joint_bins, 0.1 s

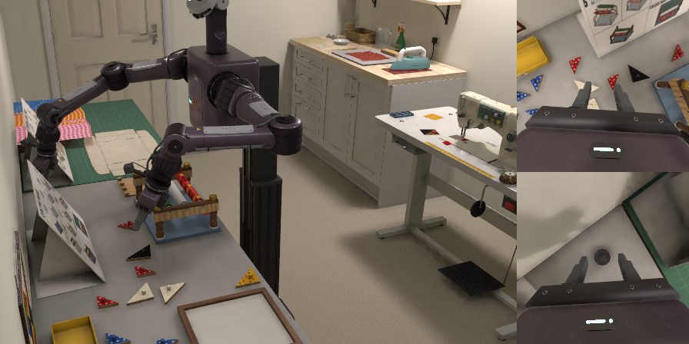R joints 81 28 -106 50 -59 -5 -37, 660 -300 74, 23 -12 -97, -49 -87 0, 56. L joints 113 101 -116 121 -64 -1 -101, 418 377 212, 37 -21 -91, -51 -86 0, 42. Torso joints 800. Base. Camera 656 1797 997, -36 -84 -41, -92 38 1

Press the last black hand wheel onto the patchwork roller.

124 124 127 122 132 128 127 131 128 128 128 128 128 128 128 98 128 128 128 128
